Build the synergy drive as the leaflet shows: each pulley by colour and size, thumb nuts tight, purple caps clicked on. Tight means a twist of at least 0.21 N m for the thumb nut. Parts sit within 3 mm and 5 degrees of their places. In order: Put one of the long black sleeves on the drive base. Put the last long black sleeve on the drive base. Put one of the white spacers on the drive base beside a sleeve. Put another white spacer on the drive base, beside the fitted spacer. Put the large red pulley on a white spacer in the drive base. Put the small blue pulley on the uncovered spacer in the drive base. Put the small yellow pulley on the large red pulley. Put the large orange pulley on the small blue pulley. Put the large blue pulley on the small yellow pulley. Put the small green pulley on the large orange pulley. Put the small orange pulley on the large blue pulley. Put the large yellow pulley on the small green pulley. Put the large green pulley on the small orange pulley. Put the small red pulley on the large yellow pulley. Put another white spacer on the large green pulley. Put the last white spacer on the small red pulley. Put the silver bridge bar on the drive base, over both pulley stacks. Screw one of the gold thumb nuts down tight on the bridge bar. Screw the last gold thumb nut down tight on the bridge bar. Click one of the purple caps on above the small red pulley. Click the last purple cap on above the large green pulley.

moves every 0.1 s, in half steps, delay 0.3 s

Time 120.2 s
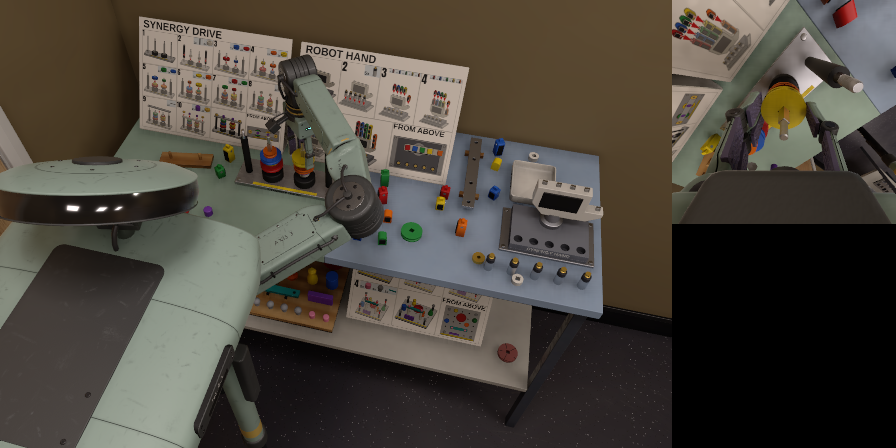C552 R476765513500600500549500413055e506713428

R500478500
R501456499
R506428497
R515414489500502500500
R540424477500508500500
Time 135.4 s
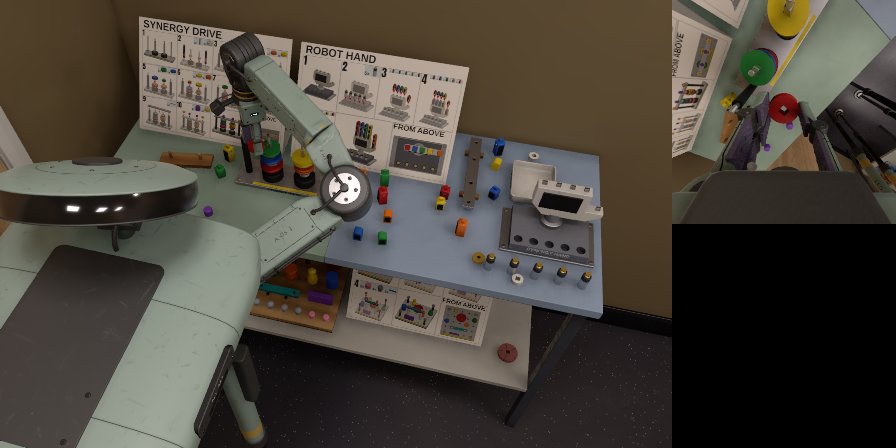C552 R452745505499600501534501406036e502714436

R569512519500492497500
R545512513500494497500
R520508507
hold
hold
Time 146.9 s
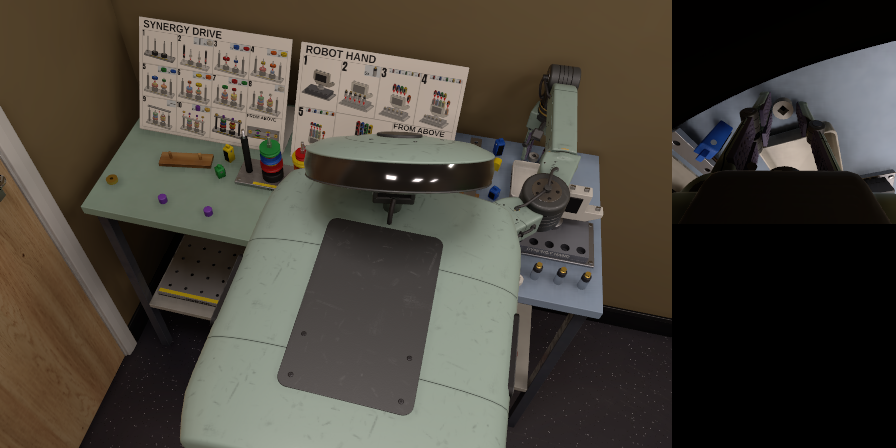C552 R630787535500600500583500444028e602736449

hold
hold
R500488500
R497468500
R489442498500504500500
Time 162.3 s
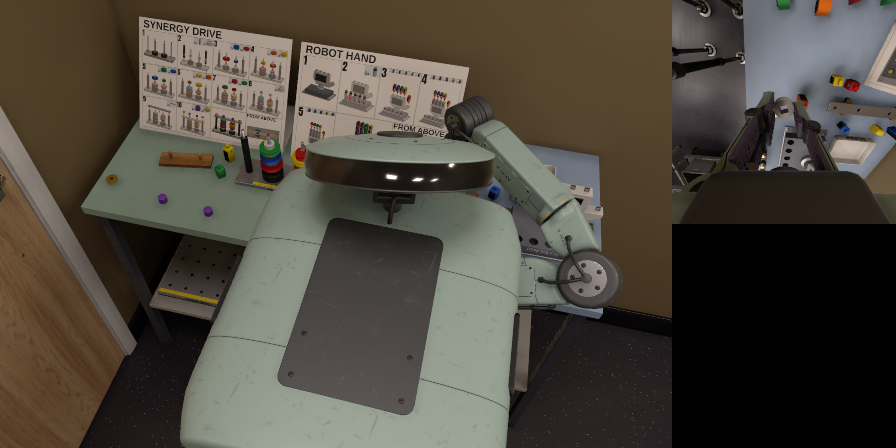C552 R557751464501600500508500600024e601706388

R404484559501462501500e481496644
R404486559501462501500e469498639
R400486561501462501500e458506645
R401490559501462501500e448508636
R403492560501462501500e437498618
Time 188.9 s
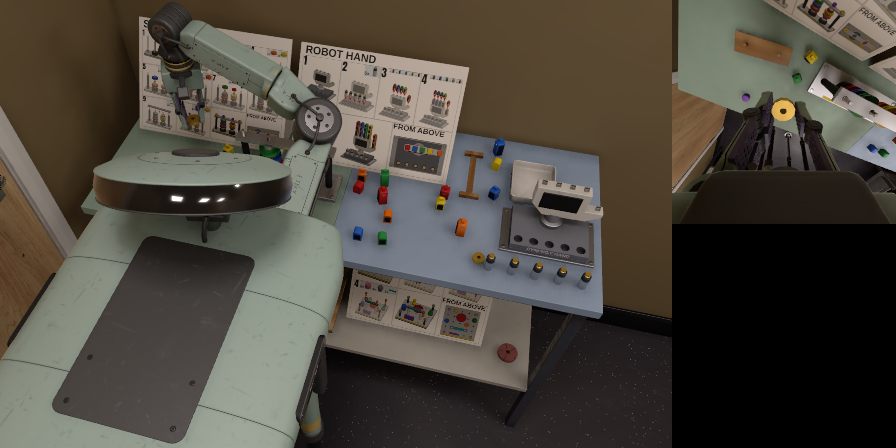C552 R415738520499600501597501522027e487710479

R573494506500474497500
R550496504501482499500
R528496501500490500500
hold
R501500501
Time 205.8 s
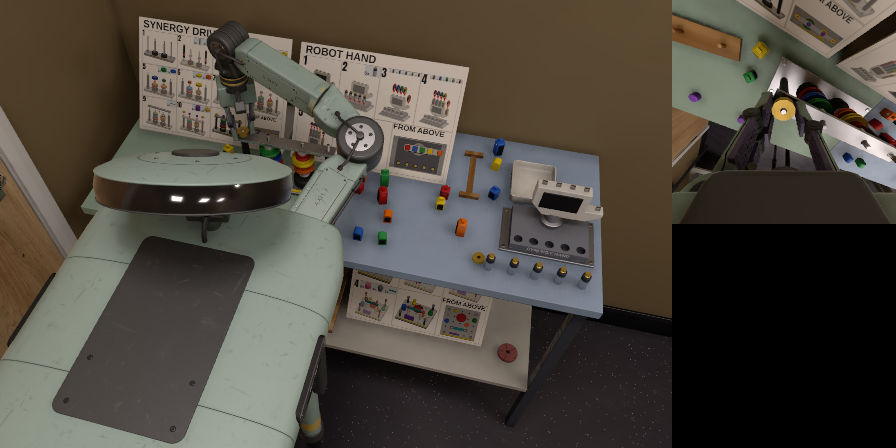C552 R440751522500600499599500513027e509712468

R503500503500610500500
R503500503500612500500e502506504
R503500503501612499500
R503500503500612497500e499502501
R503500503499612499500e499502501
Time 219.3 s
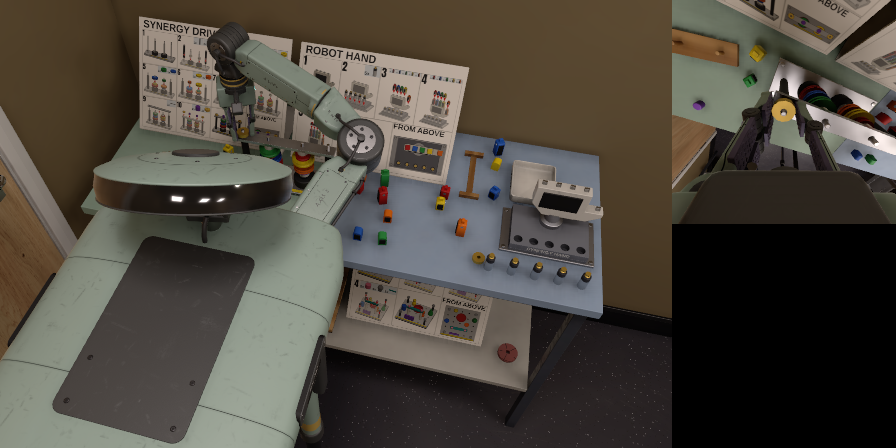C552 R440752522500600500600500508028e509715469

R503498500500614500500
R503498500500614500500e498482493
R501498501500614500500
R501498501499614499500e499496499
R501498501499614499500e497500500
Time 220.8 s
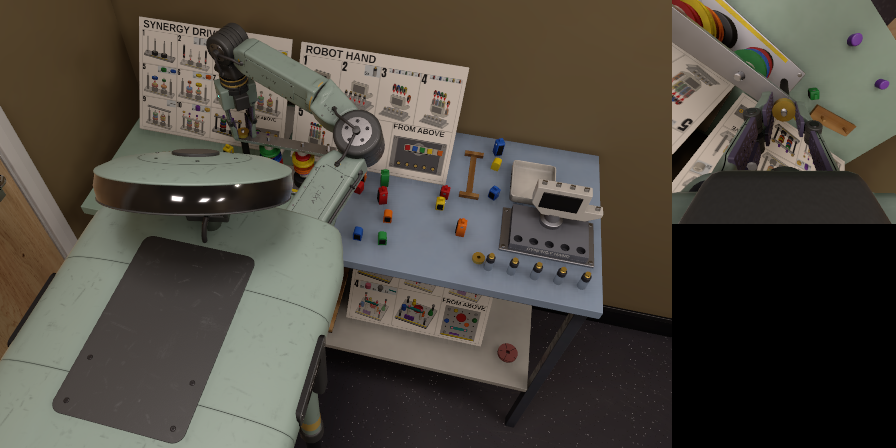C552 R440752522500600500406500467027e508706465

R503496500500616500500e500496497
R501496499499614499500e499500501
R501496499499614499500e499500501
R503496500500608500500
R501496499500572500500
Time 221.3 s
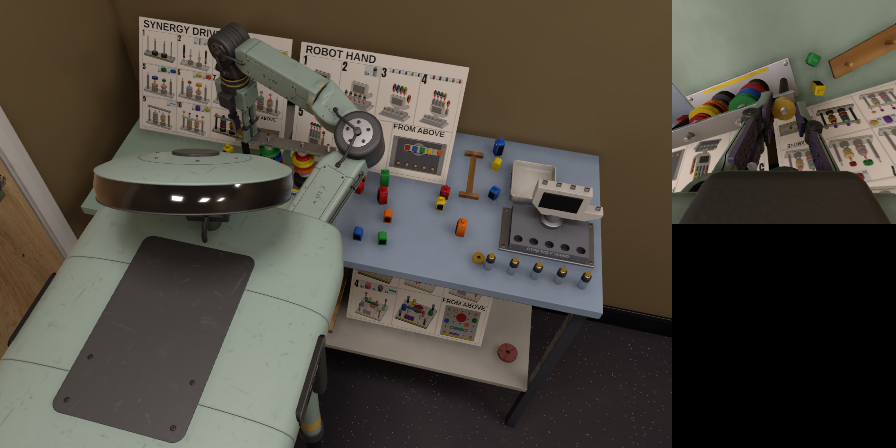C552 R440752522499600500422499563028e509707465

R500496500500530500500
R500496500500508500500
hold
hold
hold
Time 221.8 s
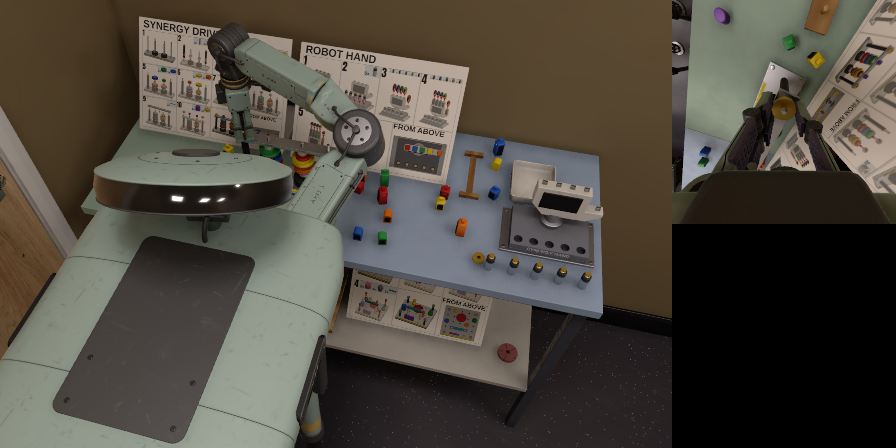C552 R440752522500600500481500598027e508705464

hold
R497494500
hold
R497492500
hold
hold
R497492500500502500515
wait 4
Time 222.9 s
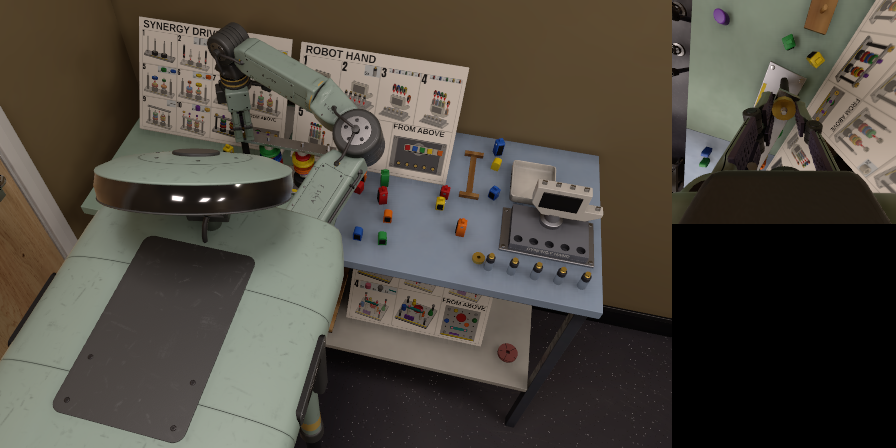C552 R440752522500600500482500598028e508705464

hold
R501494499500496500500
R504478498500490500500
R510462495500482500500
R519450490500472500500
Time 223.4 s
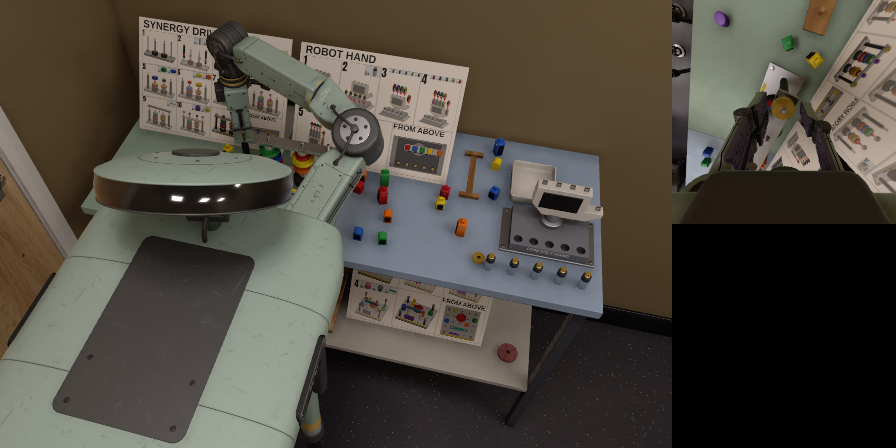C552 R440751522500600500482500598042e508704464

R534454483500464500500
R552468475500462500500e538510472
R568484467500462500500
R577494462500462500500
R583500459499462499500
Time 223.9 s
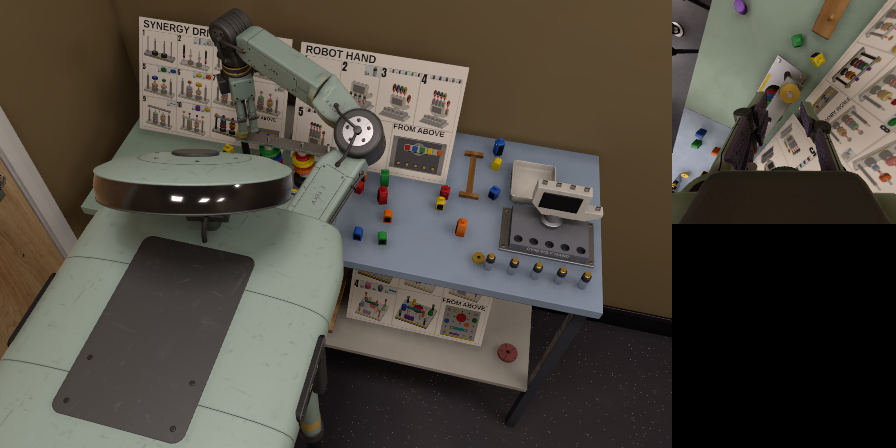C552 R444742520500600500463500593042e509702461

R587502457499462499500
R587504457499460499500
R584506457499460499500e549512431
R583508459499462499500e544512430
R583510459499462499500e538506424
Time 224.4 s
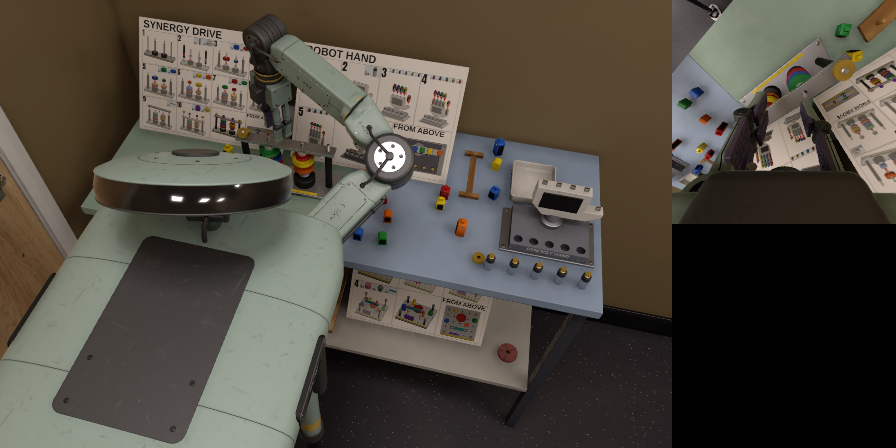C552 R464740510500600501434499575042e524708449

R583514459499460501500e536508422
R581514460500462500500e530500419
R583514459500462500500e527504419
R583518459499462499500e520502421
R584520457499460499500e517508421
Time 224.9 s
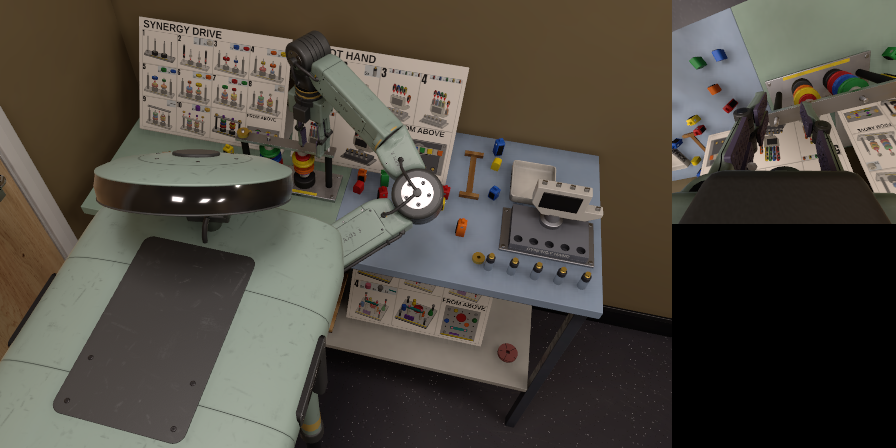C552 R485743500500600501412500548042e536711430

R583522459499460499500e511502422
R581522460500460500500e509506427
R581524460500462500500e505504426
R581524460499462499500e502506432
R581522460500462497500e503514440
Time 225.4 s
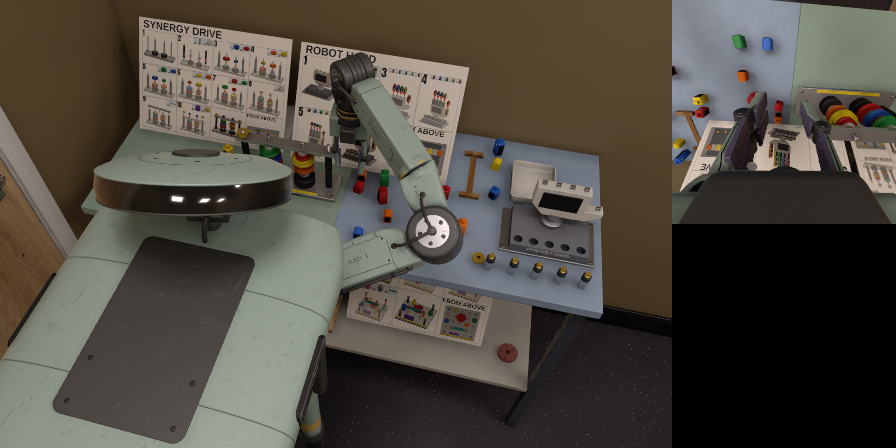C552 R507747489500600500401500515042e541713409

R583522459500460500500e498508439
R580524459500462500500e497510444
R580524459499462499500e493504448
R581524460500460497500e492502452
R583522459501460499500e495512458
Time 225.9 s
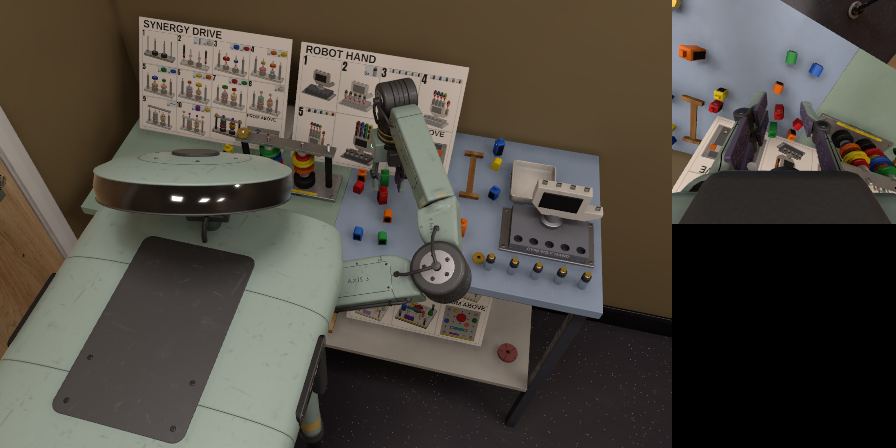C552 R528753478499600500402500480042e542716392

R580522459500460500500e500524465
R581524460500462500500e493504466
R580524462500462497500e491500468
R584524457500460497500
R581524460501460499500
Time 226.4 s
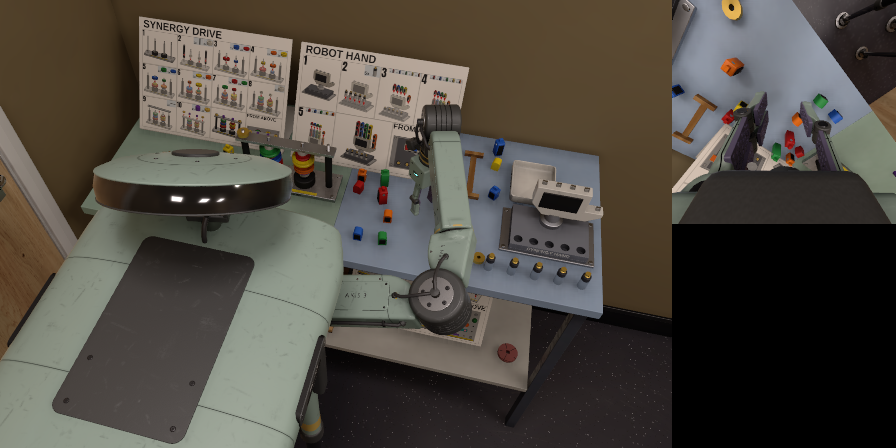C552 R549760467499600500415500447042e541719380

R577524462500464500500
R572520465499466499500
R561518468499470499500
R544512478500478497500
R525508487500488497500
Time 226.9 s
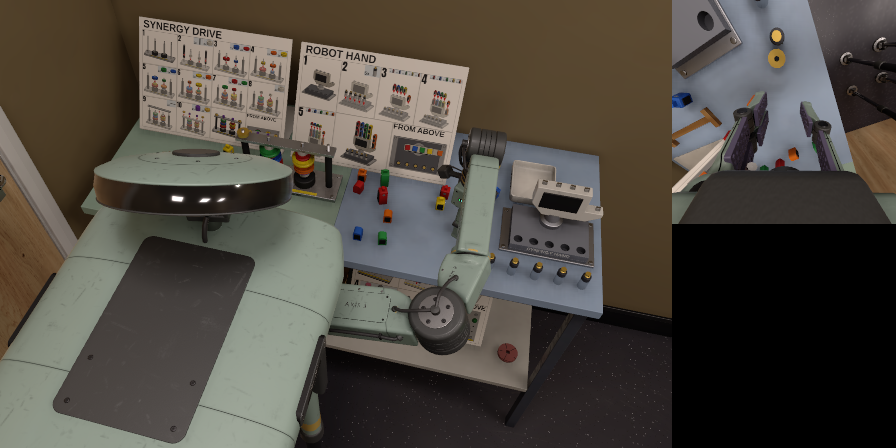C552 R570766457499600501438500422042e540723374

hold
R503500500500498500500
hold
R500500500500500500500
hold
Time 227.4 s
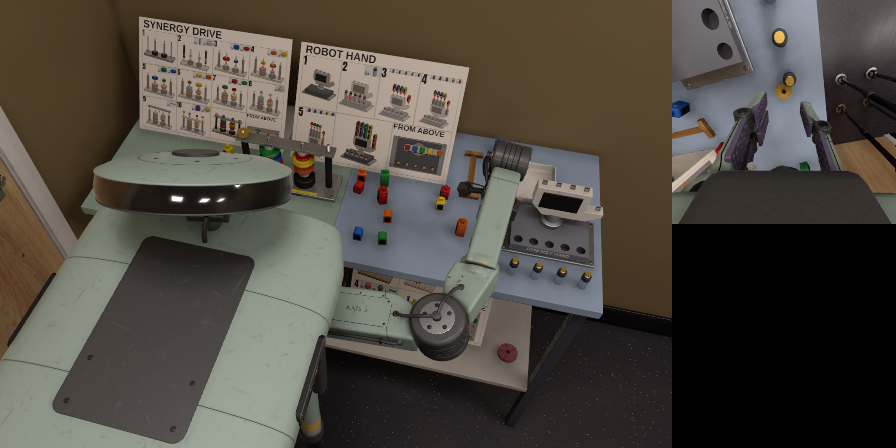C552 R580769452500600500452500413042e541726373

hold
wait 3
R500502500
hold
R501502501
hold
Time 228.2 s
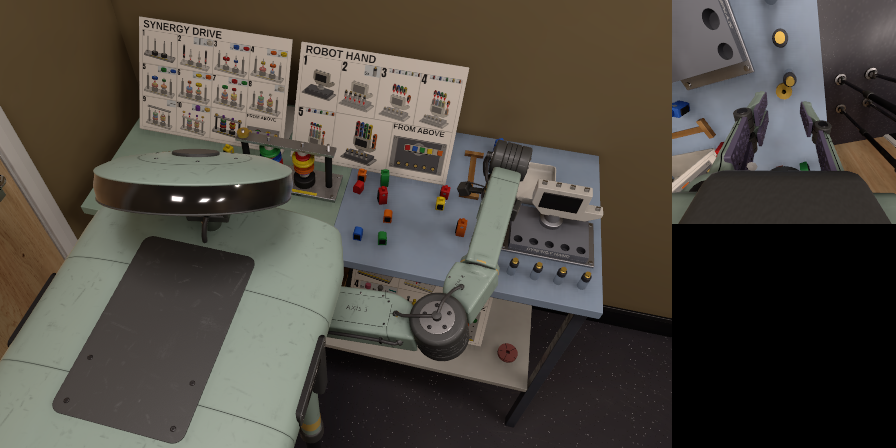C552 R580769452500600500452500412042e541726373

hold
R499520501
R499544501
R499566501
R500574500
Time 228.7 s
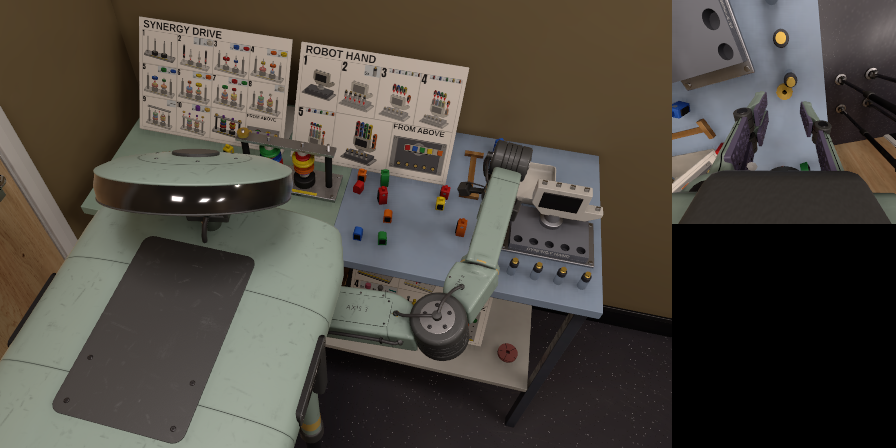C552 R581769452500600500452500412042e541726373

R499562499
R500542500
R500522500
hold
hold
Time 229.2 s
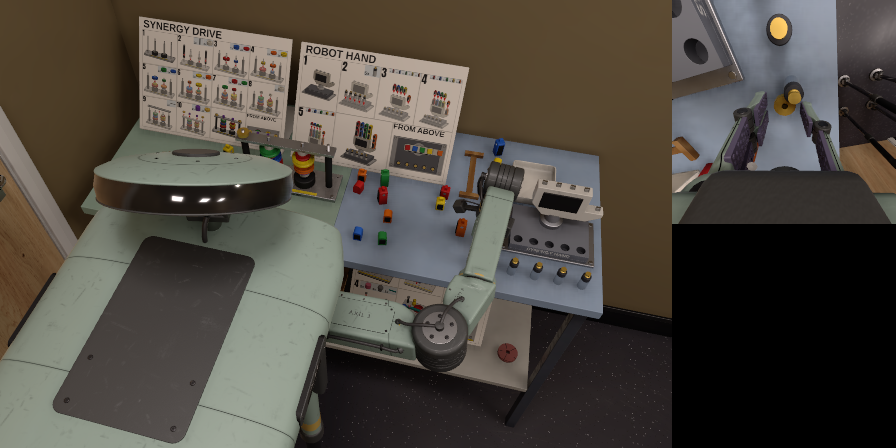C552 R580785452500600500452500412042e542734372

hold
R500500500500500500460
R500500500500500500460
R500500500500500500460
R500500500500500500461
hold
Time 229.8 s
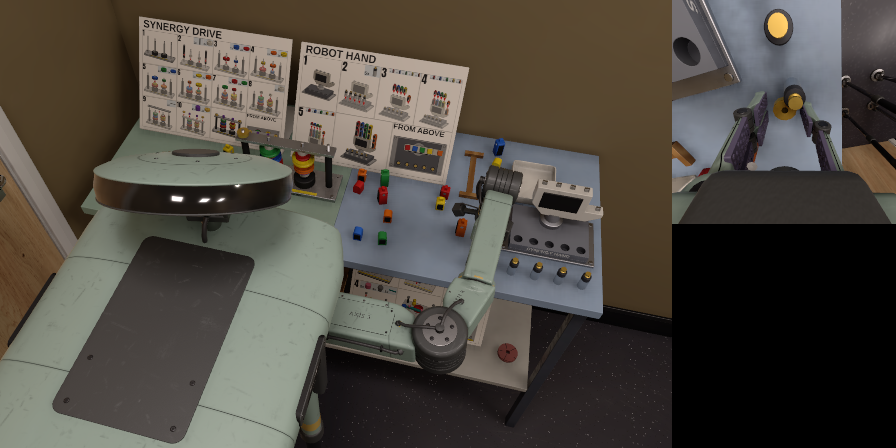C552 R580787452500600500452500412041e542735371

hold
hold
hold
R500494500
R499486501
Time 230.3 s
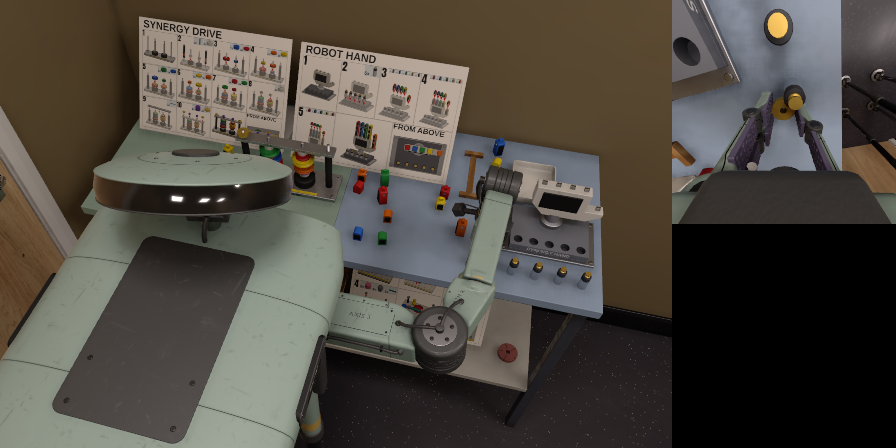C552 R580787452500600500452500412027e542735371

R497474503
R497464503
R499456501
R499452501
R497454500500496500500
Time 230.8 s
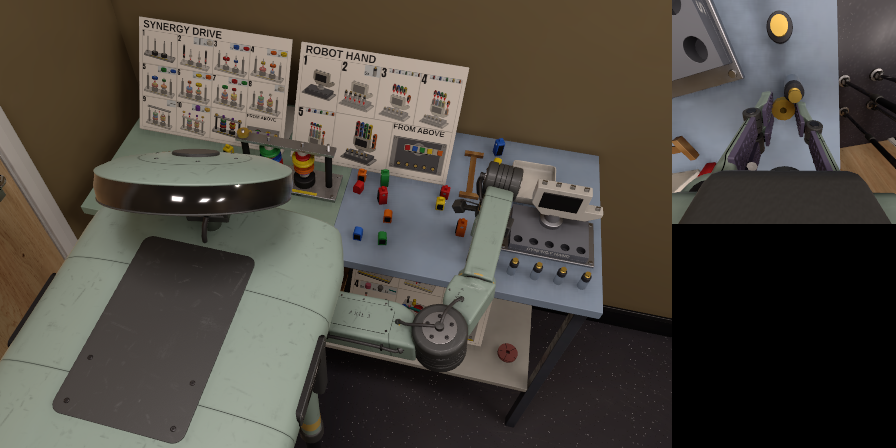C552 R580783453500600500452500412027e542734371

R496458502500490500500
R489458506500482500500e496468507
R477450517500472500500e492448512
R460448526500464500500e492452515
R444454536500462500500
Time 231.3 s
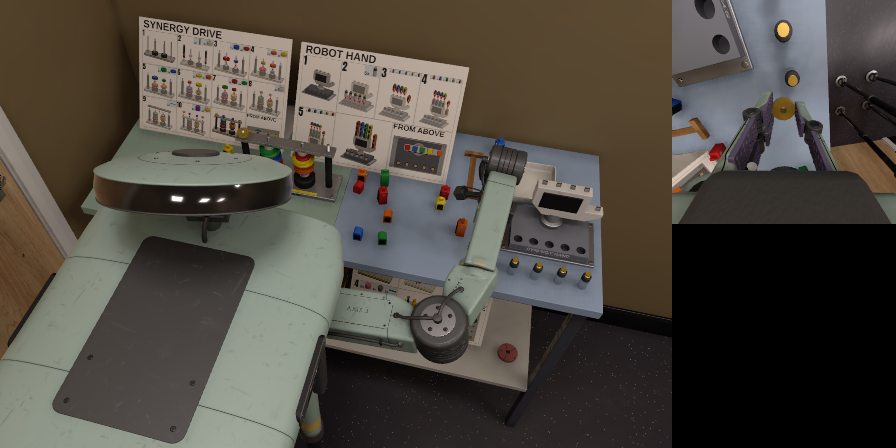C552 R579772453500600500456500410027e541728373

R434462540499462501500
R430462545499462501500
R431462543500462500500
R431462543500462500500
R431464543500464500500
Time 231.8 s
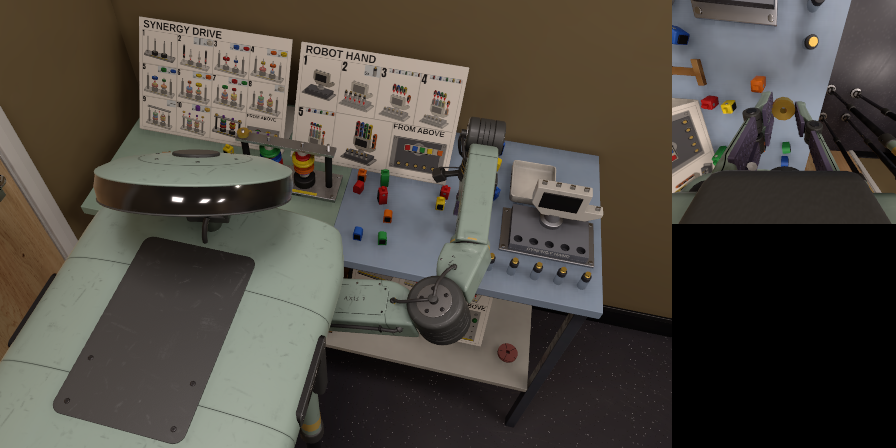C552 R567760461500600500487500401027e540718376

R431466543499462501500
R430468545500462503500
R430470545501462501500
R430470545500462500500
R429472546500462500500
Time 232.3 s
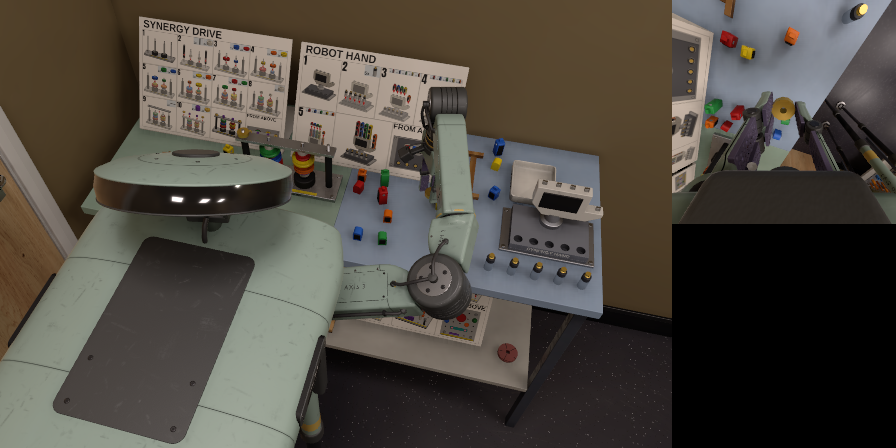C552 R549750473500600500521500402027e540714385

R429476546500464500500
R429478546500462500500
R429480546500462500500
R426480546501462501500e492484560
R426482546501462501500
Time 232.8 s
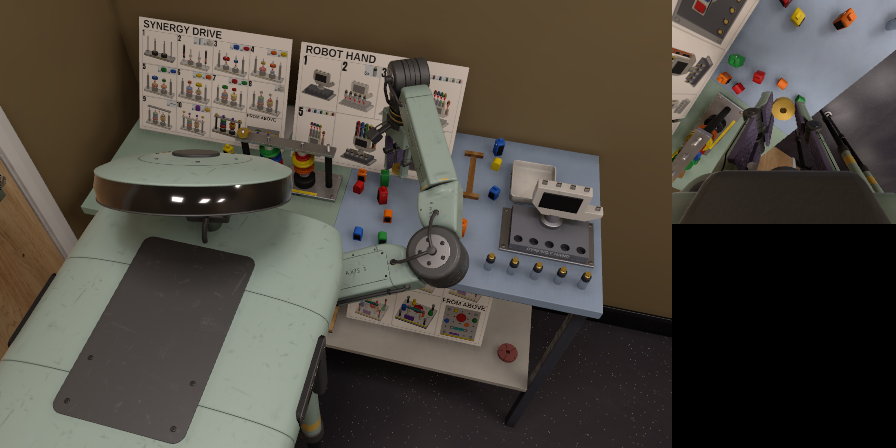C552 R530743485501600500552500415027e541711398

R426484546500462500500
R425488548499462501500
R426488549500464500500
R427488548501464501500
R431488543501464501500
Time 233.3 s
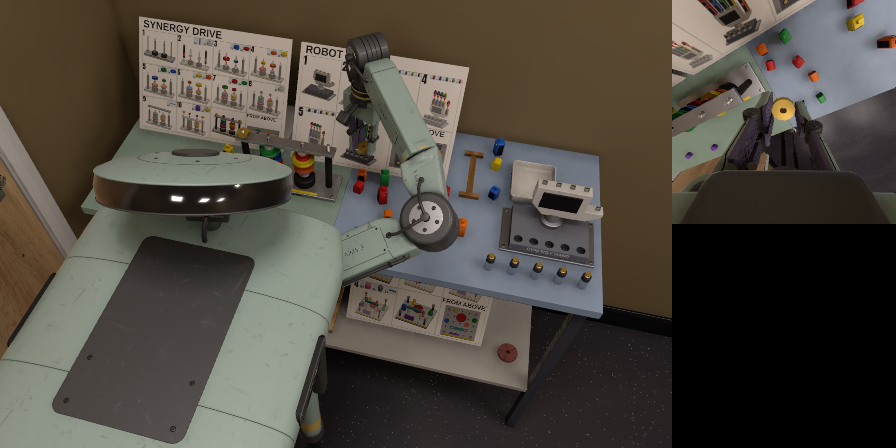C552 R511739497501600500578499437027e538707414

R445490534500472500500
R459494525500480500500
R475496515500488500500
hold
hold
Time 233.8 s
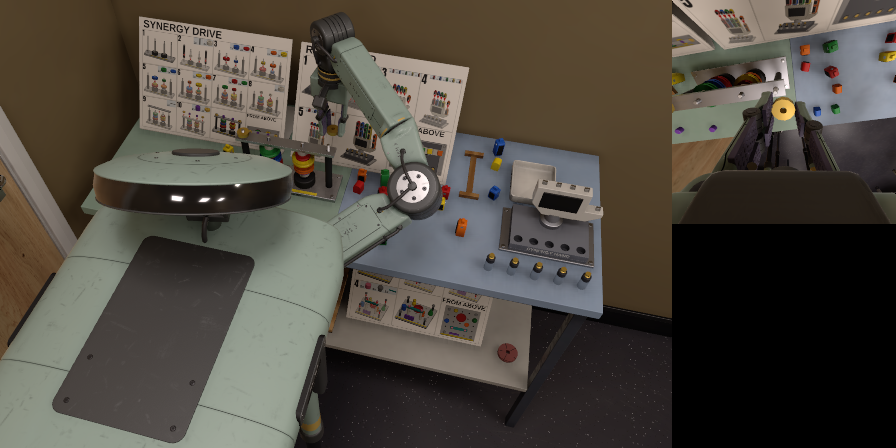C552 R494736508500600499593499462027e533706431

R500500500501500501500
R500500500
hold
hold
hold
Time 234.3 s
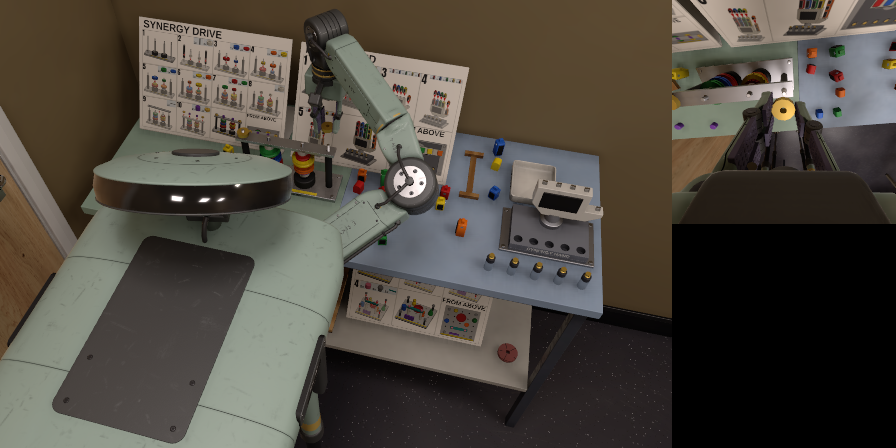C552 R492736509500600500594500466027e532706434

R500520500
R503540500e508512494
R503552500
R500548500
R500538500
R500526500
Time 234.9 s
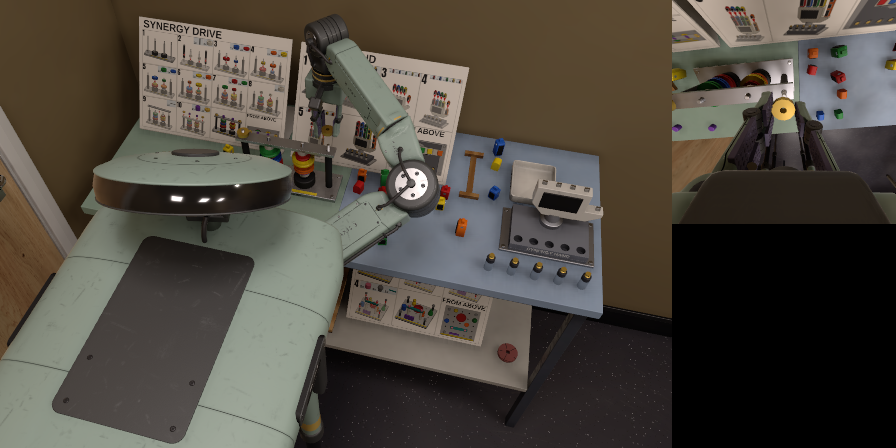C552 R492740509500600500594500466027e533708434

R501512499
hold
R500500500
hold
R500500500
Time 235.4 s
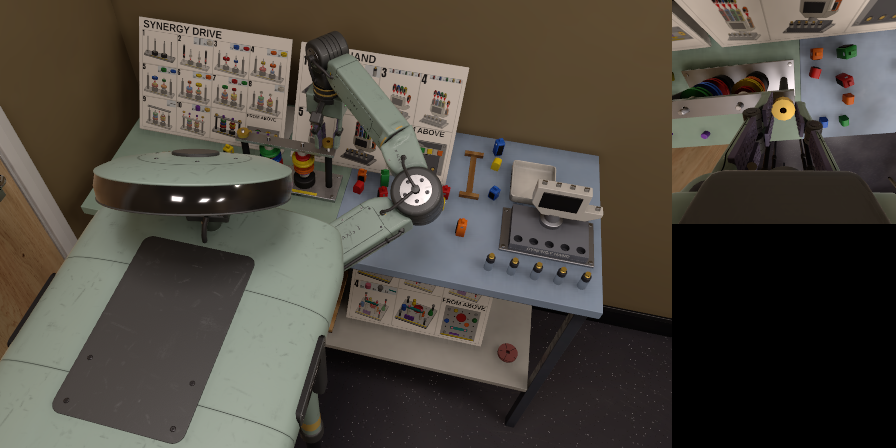C552 R492748509500600500594500466027e535712433

R500506500
R500514500
R500516500
R500512500500508500500
R501506501501544499500
R501506501500582500500
R501506501500604500500
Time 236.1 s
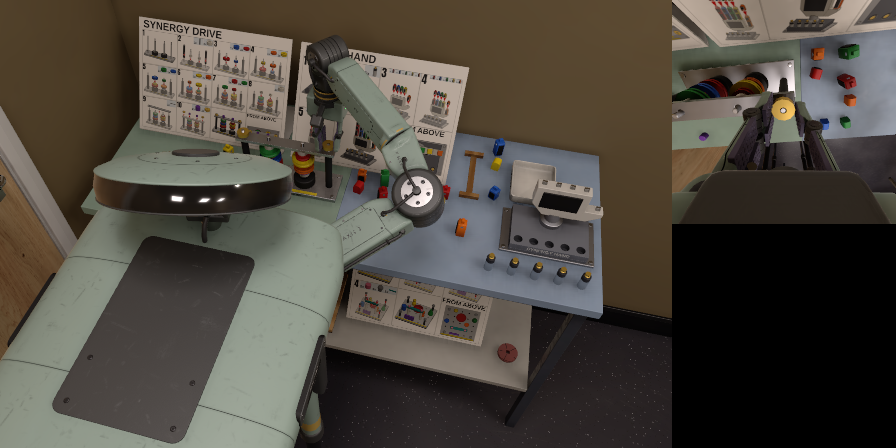C552 R492751509500600500594500466027e535713433

R501506501500610500500
R501506501500612500500e495484493
R501506501500612500500e497494497
R501506501500612500500e501504501
R503506500500612500500e500500500
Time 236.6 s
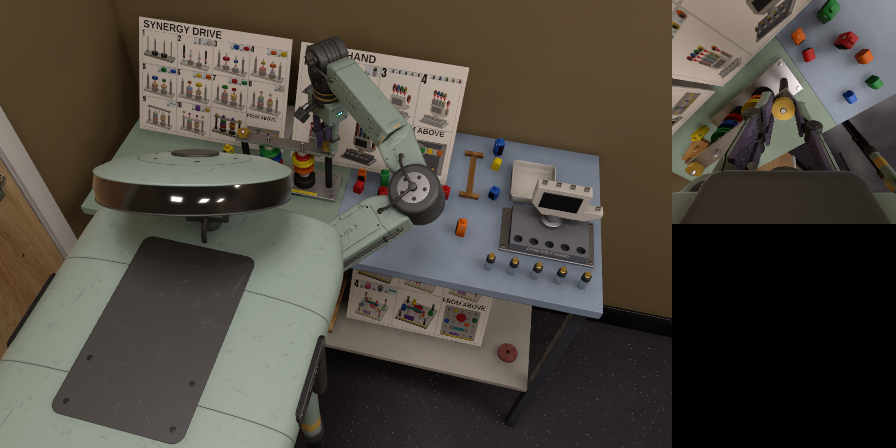C552 R492751509500600500553500415027e534707430

R504506501500612500500e501504501
R504506501500612500500e500500500
R504506501500612500500e501506501
R503506500500612500500e500500500
R503506500499610499500e501504501
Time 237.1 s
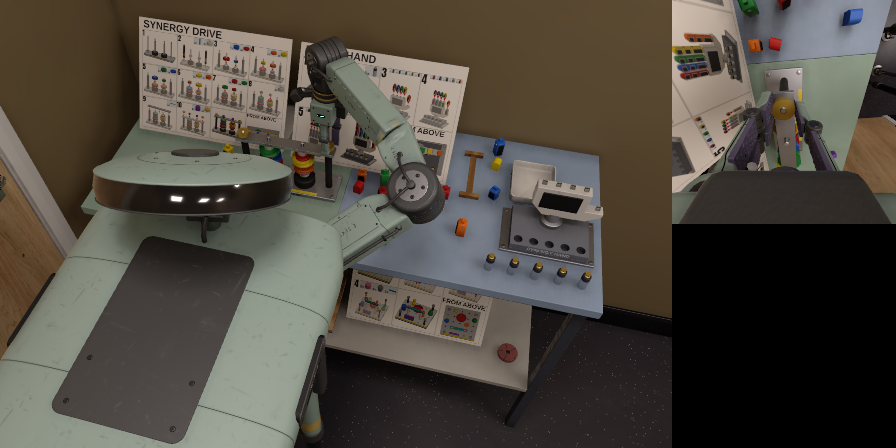C552 R492751509500600500458500409027e533706430

R504506498499612499500e500500500
R504506498500612500500e503506500
R504506498500612500500e501500499
R504506498500610500500e501504501
R504506498499614501500e500500500
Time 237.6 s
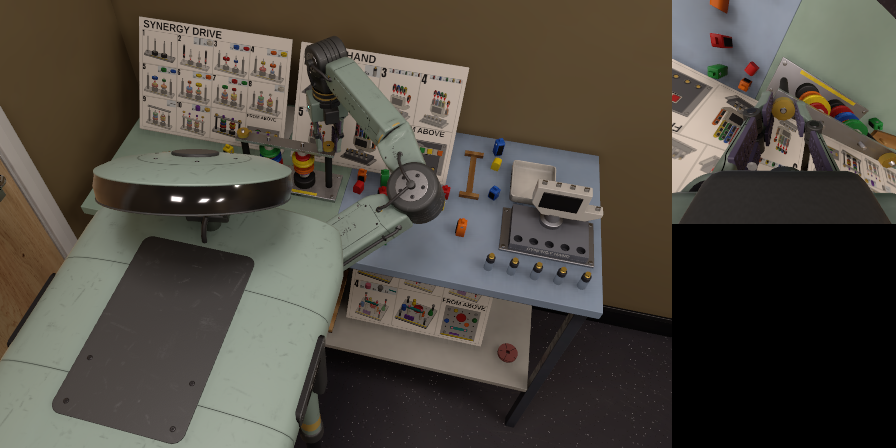C552 R492751509500600500401500484027e533706430

R504506498499612501500e501506501
R503506497499612501500e500500500
R503506497499610499500e501506501
R503506497499610499500
R501506499500612500500e501502499
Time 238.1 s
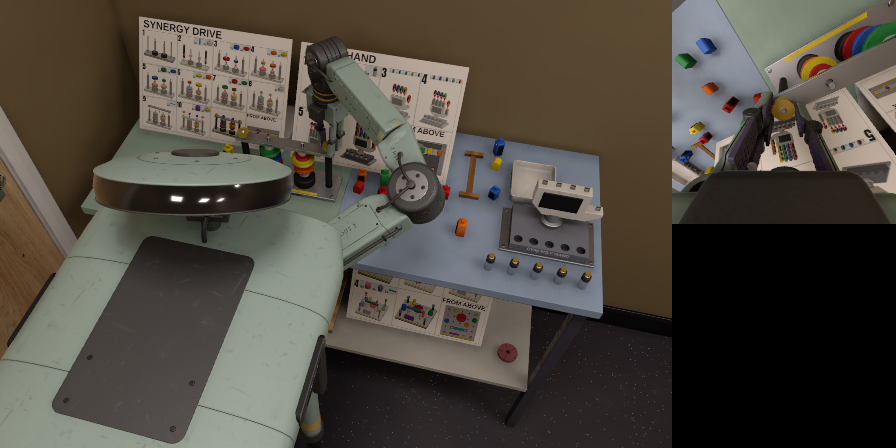C552 R492751509500600501432499573027e534706430

R501506499500612500500e500496497
R501506499499614501500
R501506499499604501500e492478490
R501506499500566500500
R501506499499528499500
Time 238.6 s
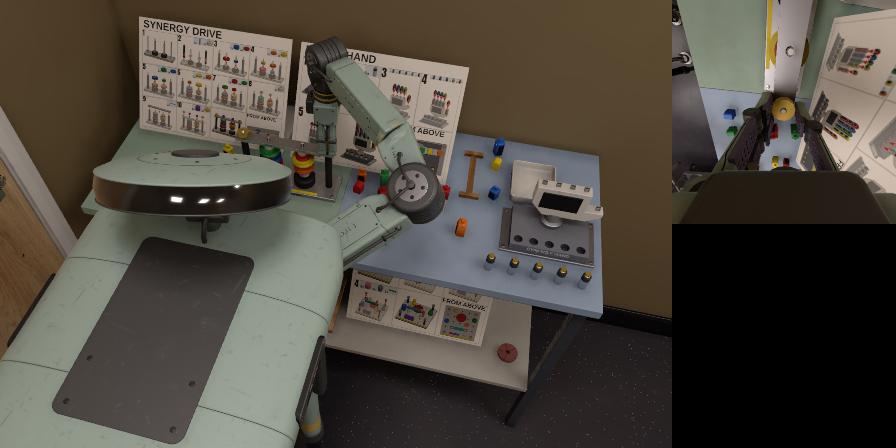C552 R492751509500600501523499597027e533705430

Re503506503
hold
hold
R500506500500494500510
R500506500500484500500
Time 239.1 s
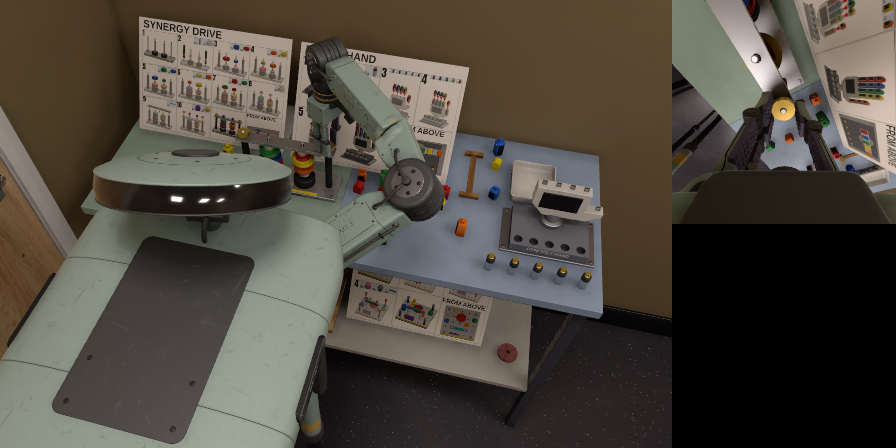C552 R492751509500600501567499575027e532702429

R500502500500462500500
R500498500500438500500
R500500500500412500500
R500500500499392499500
R500500500499384499500
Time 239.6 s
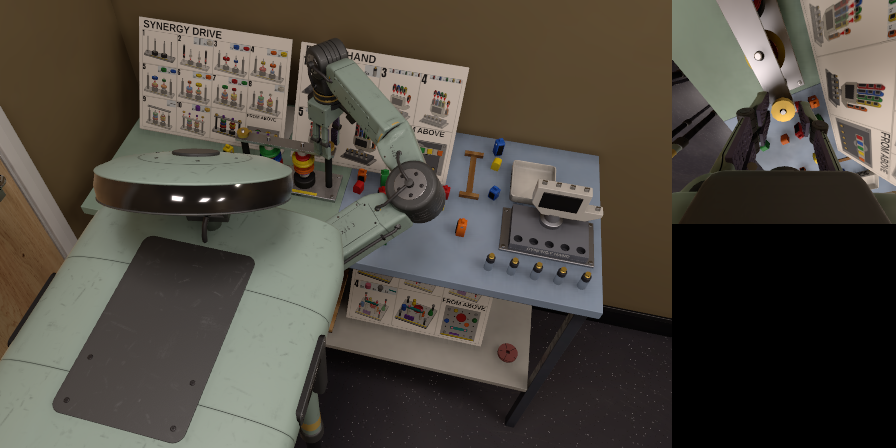C552 R493752509500600501556499583037e533704429

R500500500500384500500e510544519
R500500500500384500500e506528511
R500500500500382500500e500508506
R500500500499382499500e499494499
R500500500500382500500e500500500
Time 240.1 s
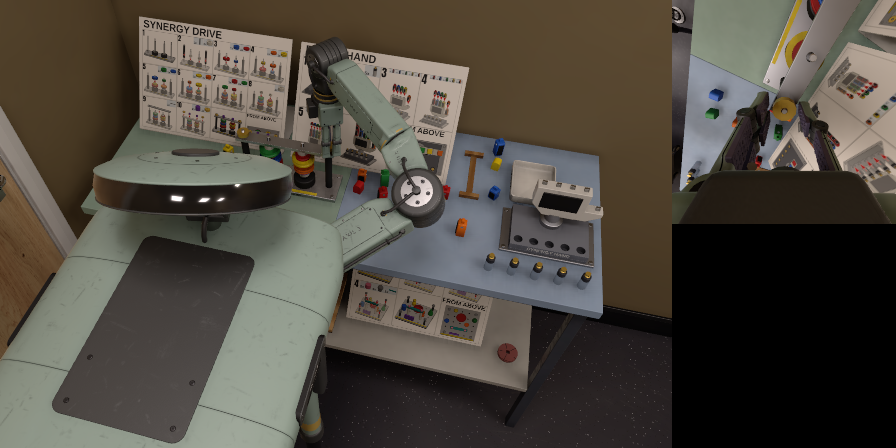C552 R493751509500600500469500595037e536713433

R500500500500384500500e501506501
R500500500500382500500e500500500
R499500499500384500500e500498500
R500498500500384500500e500494497
R500500500500382500500
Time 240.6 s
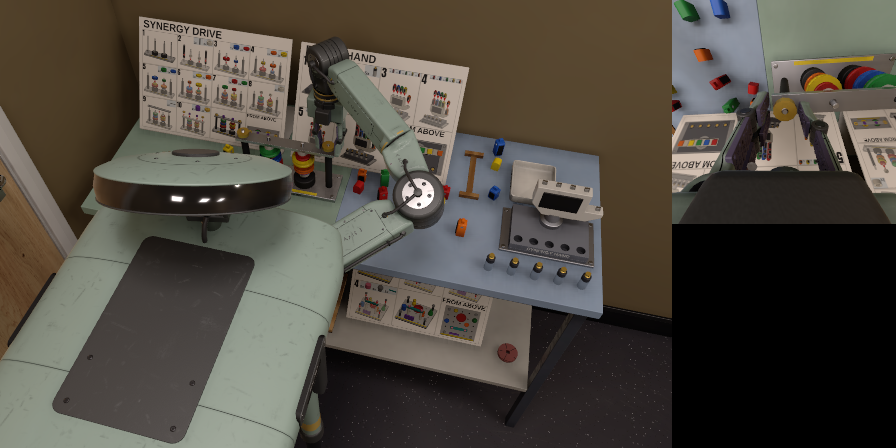C552 R493751509500600500402500520037e536715434

R500500500500382500500e499498499
R500500500500384500500e500500500
R501498499501384499500e498490496
R500500500500382500500e500500500
R500500500499382499500e500498497
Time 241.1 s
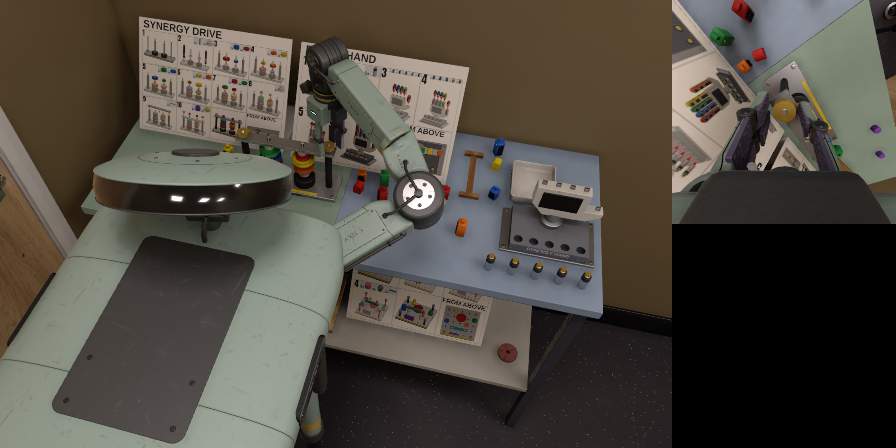C552 R492751509500600500434500425037e536715434

R500500500500384500500e500504503
R500500500500382500500e499496499
R500500500500380500500e500500500
R500498500500382500500e500504503
R500500500500384500500e500500500
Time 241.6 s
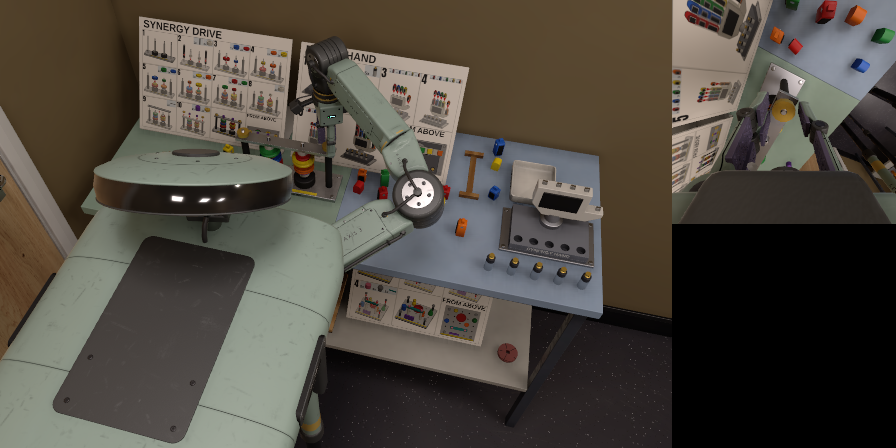C552 R492751509500600500530500405037e536715433

R500500500500384500500
R500500500500384500500e500504503
R500500500500390500500e500498500
R500500500501430499500
R500500500
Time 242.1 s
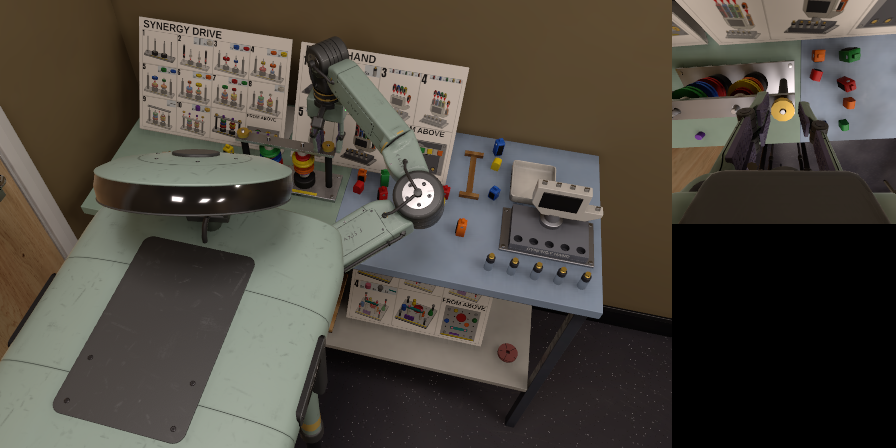C552 R493751509500600500598500479037e536716434

hold
hold
R500500500500506500463
R500500500500516500500
R500500500500538500500
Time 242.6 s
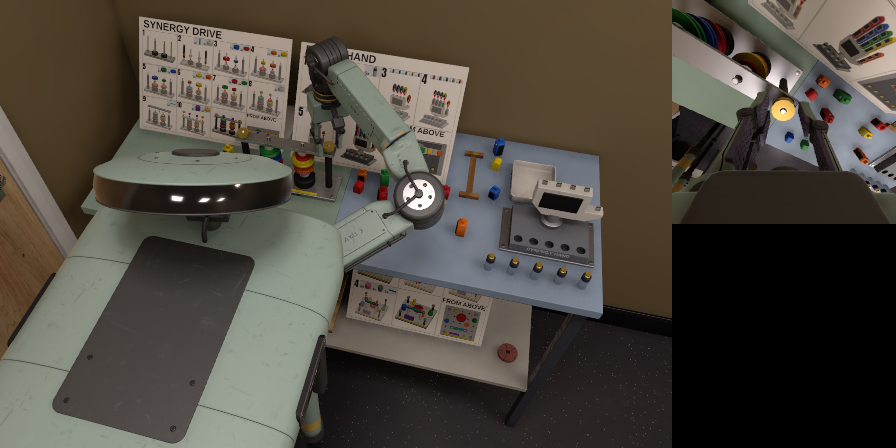C552 R493751509500600501595500531037e536716434

R500500500500562500500
R501500499500588500500
R501500499500608500500e488458484
R500500500500614500500
R500500500499618501500e491472489
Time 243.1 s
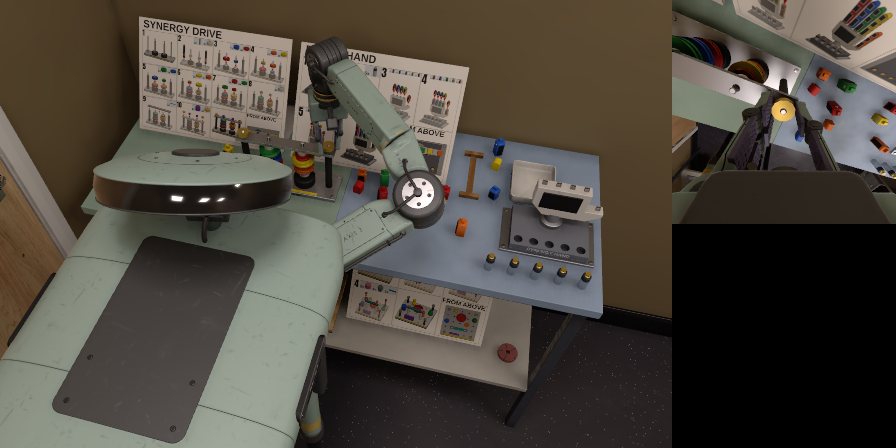C552 R492751509500600501600500506028e536714433

R500500500500618500500e496488496
R500500500500616500500e502506504
R500500500500618500500
R501500501500618500500e501502501
R501500501500616500500e500496497
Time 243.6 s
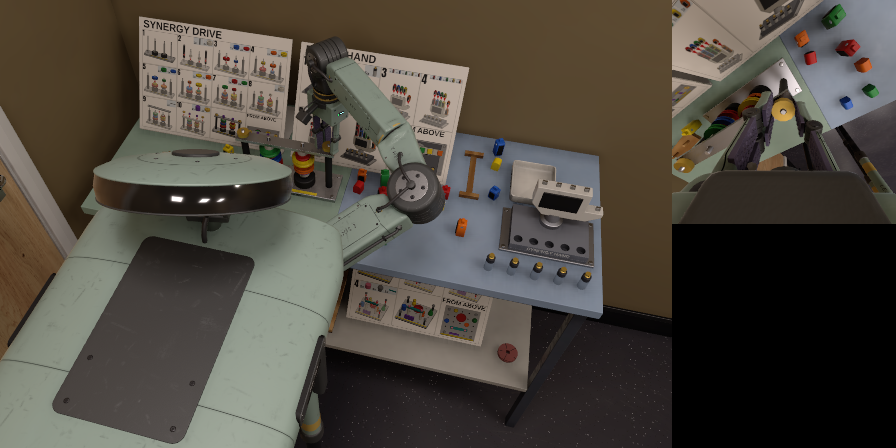C552 R492751509500600500560500420027e533706430

R501500501500616500500e501504501
R501500501501618499500e497494497
R501500501501616499500e500502500
R503500500500616500500e500500500
R503500500500618500500e501504501
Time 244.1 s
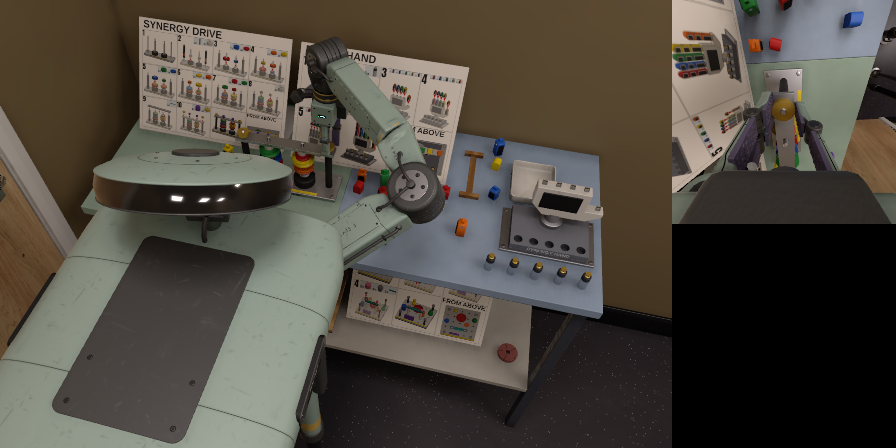C552 R492751509500600500460500408027e533706430

R503500500501620499500e499496499
R503500500500618500500e500500500
R503500500500616500500e499494499
R503500500499616499500e500498500
R503500500499618499500e501504501
